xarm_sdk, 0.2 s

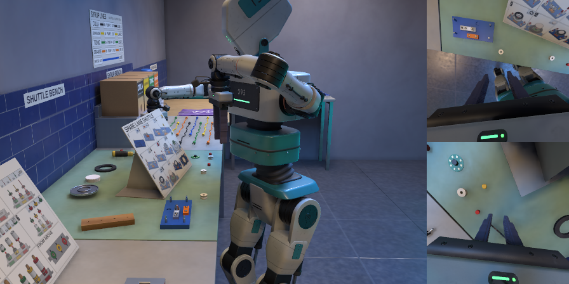R 262 -563 62, 1 -1 -100, 97 23 1, 32. L 279 59 229, -1 0 -100, -26 -97 0, 54. Base. Camera 1031 1238 565, -51 -83 -24, -85 52 -1
right.set_servo_cartesian([261.6, -563.1, 62.4, 179.7, 0.4, 103.0])
right.set_gripper_position(215)
left.set_servo_cartesian([279.2, 59.2, 228.8, -180.0, 0.4, -14.9])
left.set_gripper_position(356)
base.move(0.0, 0.0, 0.0)

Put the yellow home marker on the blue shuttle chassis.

right.set_servo_cartesian([232.8, -536.0, 61.4, 180.2, -0.1, 85.5])
left.set_servo_cartesian([279.1, 59.2, 228.9, -180.0, 0.4, -14.9])
